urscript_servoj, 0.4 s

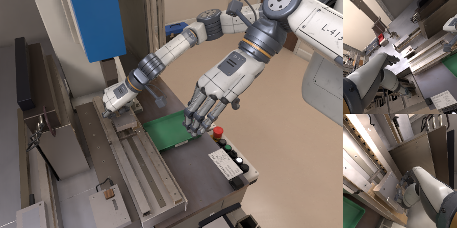R joints 60 53 -70 77 36 -52 23, 581 -367 100, 8 -41 -91, 99 11 4, 2, tips 18 33 106, 18 58 108, 7 44 66, -10 41 58, -21 41 53. L joints 102 12 -83 102 66 -96 87, 440 -49 305, 0 0 -100, -100 0 0, 96, tips 15 12 123, 21 -106 124, 4 -106 125, -13 -107 122, -28 -104 102. Torso joints 756. Camera 671 225 632, -32 -65 -68, -89 45 -1
servoj([1.0469, 0.9244, -1.2210, 1.3354, 0.6247, -0.9044, 0.4084]) # right
rq_move(249) # right
set_thumb([0.018, 0.033, 0.106]) # right
set_index([0.018, 0.058, 0.108]) # right
set_middle([0.007, 0.044, 0.066]) # right
set_ring([-0.010, 0.041, 0.058]) # right
set_little([-0.021, 0.041, 0.053]) # right
servoj([1.7739, 0.2164, -1.4402, 1.7813, 1.1530, -1.6842, 1.5132]) # left
rq_move(0) # left
set_thumb([0.015, 0.012, 0.123]) # left
set_index([0.021, -0.106, 0.124]) # left
set_middle([0.004, -0.106, 0.125]) # left
set_ring([-0.013, -0.107, 0.122]) # left
set_little([-0.028, -0.104, 0.102]) # left
set_torso([0.756])

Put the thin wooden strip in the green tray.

servoj([1.0808, 0.9345, -1.2490, 1.3739, 0.6330, -0.9359, 0.4313]) # right
rq_move(254) # right
set_thumb([0.018, 0.034, 0.105]) # right
set_index([0.019, 0.056, 0.107]) # right
set_middle([0.007, 0.044, 0.067]) # right
set_ring([-0.011, 0.042, 0.060]) # right
set_little([-0.021, 0.041, 0.054]) # right
servoj([1.7749, 0.2161, -1.4395, 1.7807, 1.1538, -1.6848, 1.5127]) # left
